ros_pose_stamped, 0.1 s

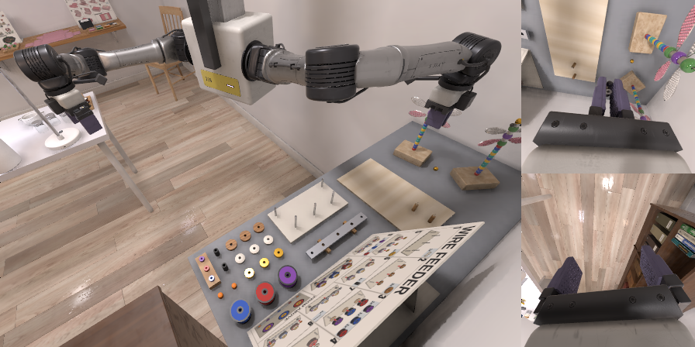R 559 -81 1087, 0 0 -100, 0 100 0, 94. L -11 734 1029, 0 0 -100, -96 29 0, 11. Base. Camera 693 727 1450, -50 -48 -72, -61 79 -10
right_pose: {position: {x: 0.5593, y: -0.0813, z: 1.0872}, orientation: {x: 0.000, y: 1.000, z: 0.000, w: 0.000}}
right_gripper: {position: 0.0940}
left_pose: {position: {x: -0.0107, y: 0.7336, z: 1.0288}, orientation: {x: -0.598, y: 0.802, z: -0.001, w: 0.001}}
left_gripper: {position: 0.0107}
base: {forward: 0.0000, left: 0.0000, turn_left: 0.000}

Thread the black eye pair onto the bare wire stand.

right_pose: {position: {x: 0.5592, y: -0.0813, z: 1.0871}, orientation: {x: 0.000, y: 1.000, z: 0.000, w: 0.000}}
left_pose: {position: {x: -0.0562, y: 0.7253, z: 1.0474}, orientation: {x: -0.617, y: 0.787, z: 0.001, w: 0.001}}
left_gripper: {position: 0.0084}
base: {forward: -0.0001, left: 0.0000, turn_left: 0.000}
